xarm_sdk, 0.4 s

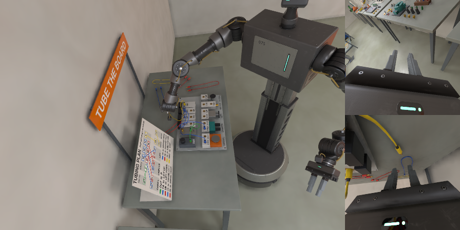R 497 -528 936, -26 -62 -74, 92 -38 0, 28. L 449 467 1086, 86 24 -45, -8 -81 -59, 28. Base. Camera 978 402 2083, -31 -56 -77, -74 65 -18
right.set_servo_cartesian([497.2, -527.9, 935.7, -179.9, 42.1, 67.7])
right.set_gripper_position(218)
left.set_servo_cartesian([449.2, 466.9, 1085.9, -127.5, -42.4, -47.2])
left.set_gripper_position(220)
base.move(0.0, 0.0, 0.0)

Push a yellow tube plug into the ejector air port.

right.set_servo_cartesian([496.8, -526.7, 922.1, -180.0, 41.7, 68.1])
left.set_servo_cartesian([448.9, 466.7, 1086.3, -127.5, -42.5, -47.2])
